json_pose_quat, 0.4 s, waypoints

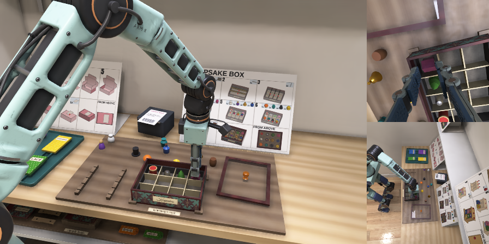R 558 -171 81, 11 2 -99, -98 -18 -11, 31. Base. Camera -121 -385 626, 82 31 -48, 36 -93 2
{"arm": {"position": [0.558, -0.171, 0.081], "rotation": [0.044, -0.768, 0.638, -0.036], "gripper": 0.031}, "base": [0.000, 0.000, 0.000]}

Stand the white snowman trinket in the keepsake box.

{"arm": {"position": [0.577, -0.106, 0.112], "rotation": [0.034, -0.722, 0.690, -0.034], "gripper": 0.026}}
